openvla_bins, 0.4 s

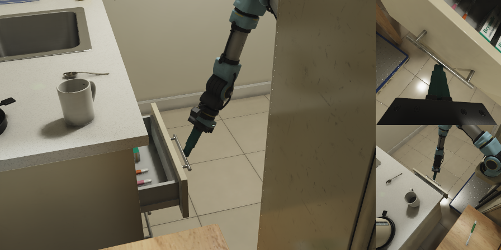R -5 90 1360, -43 86 26, -72 -50 48, 0. Camera 837, -3 -84 -54

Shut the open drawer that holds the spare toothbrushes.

66 138 114 124 120 131 0
